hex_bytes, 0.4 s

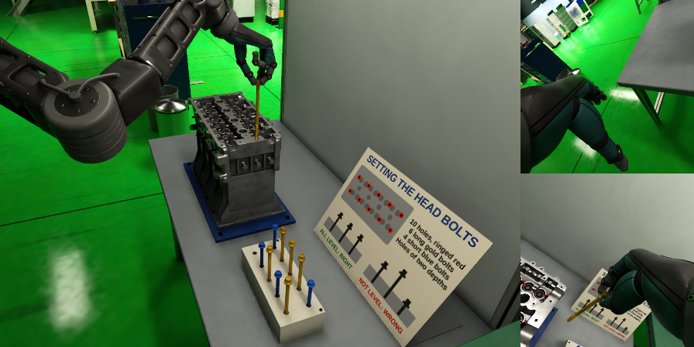R -6 297 879, 13 99 -1, 92 -11 36, 2, tips 15 38 123, 25 55 125, 5 57 125, -10 43 55. L -594 618 1273, 0 100 0, -31 0 -95, 96, tips 15 12 123, 21 -106 124, 4 -106 125, -13 -107 122. Camera 782, 0 54 84, 100 0 0

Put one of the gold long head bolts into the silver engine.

AE79638127B87DA7FFFFF800800800800800800800800800800800800800800800800800800000800800800800800800800800800800800800
